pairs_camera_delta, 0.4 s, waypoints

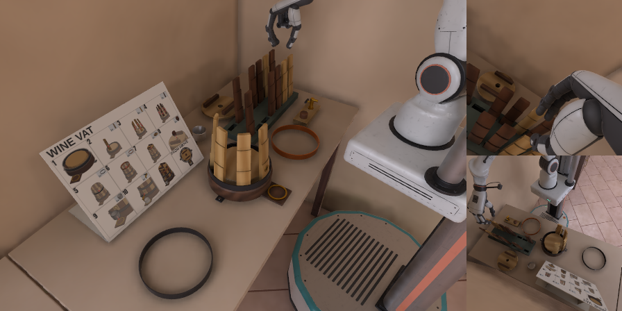R 187 -432 1180, 2 75 66, -83 -36 43, 36, tips 21 38 177, 34 95 178, 9 96 178, -14 57 94, -30 56 84. Camera 1533, 0 -73 -68

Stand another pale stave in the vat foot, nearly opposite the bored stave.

position x=+12 y=-4 z=+3 rotation rx=-0.2 ry=+1.5 rz=-0.7 grip=-1 thumb thumb_x=+0 thumb_y=+0 thumb_z=+0 ring ring_x=+0 ring_y=+0 ring_z=-1 little little_x=+0 little_y=+0 little_z=+0
